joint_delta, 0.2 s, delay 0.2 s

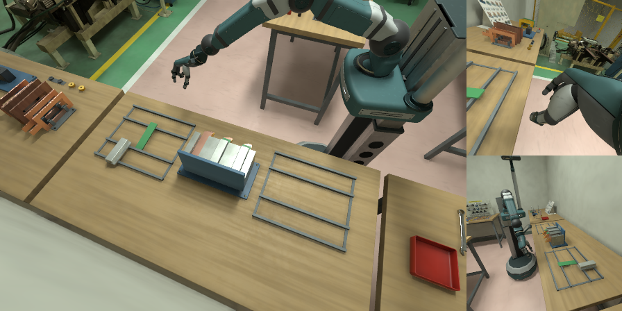R joints 0 64 65 6 39, 833 37 122, 24 38 -89, 86 -50 1, 31, tips 15 15 125, 15 78 125, 6 44 75. Torso joints 743. Base. Camera 474 791 842, 8 -49 -87, -99 -14 -1

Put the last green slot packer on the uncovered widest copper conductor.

R500497504498500500t500500500i500501500m500500500 B598499483
